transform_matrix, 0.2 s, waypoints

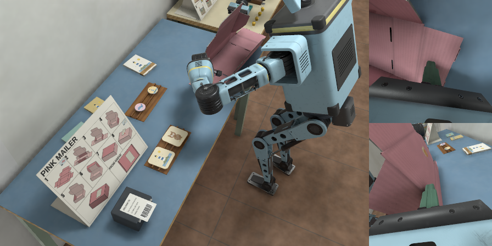R 487 -99 956, -11 91 -39, 99 10 -4, 0. L 413 243 815, 0 -32 -95, 0 95 -32, 0. Base. Camera -254 1346 2041, 38 -52 -77, -81 -59 0
right matrix: -0.002 0.994 -0.108 0.487 0.391 0.100 0.915 -0.099 0.920 -0.041 -0.389 0.956; gripper: 0.000
left matrix: -1.000 -0.005 -0.001 0.413 -0.004 0.946 -0.323 0.243 0.003 -0.323 -0.946 0.815; gripper: 0.000
base: 0.000 0.000 0.000

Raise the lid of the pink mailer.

right matrix: -0.005 0.995 -0.096 0.462 0.454 0.088 0.886 -0.099 0.891 -0.040 -0.453 0.954
left matrix: -1.000 -0.011 -0.005 0.413 -0.008 0.948 -0.319 0.244 0.009 -0.319 -0.948 0.803
